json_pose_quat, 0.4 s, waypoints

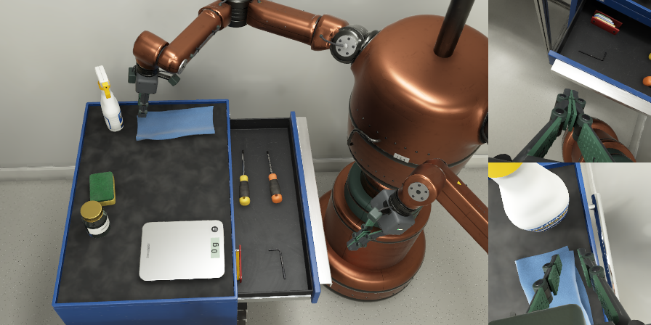R 565 -652 148, 9 -22 -97, -66 -74 11, 34. L 514 115 163, 35 -25 -90, -57 -82 0, 0. Camera 1183 295 1369, -45 -38 -81, -67 74 2
{"right": {"position": [0.565, -0.652, 0.148], "rotation": [0.086, 0.930, -0.350, 0.078], "gripper": 0.034}, "left": {"position": [0.514, 0.115, 0.163], "rotation": [0.067, 0.931, -0.291, 0.210], "gripper": 0.000}}

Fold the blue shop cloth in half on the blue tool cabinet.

{"right": {"position": [0.565, -0.653, 0.130], "rotation": [0.088, 0.930, -0.349, 0.078]}, "left": {"rotation": [0.069, 0.930, -0.292, 0.213]}}
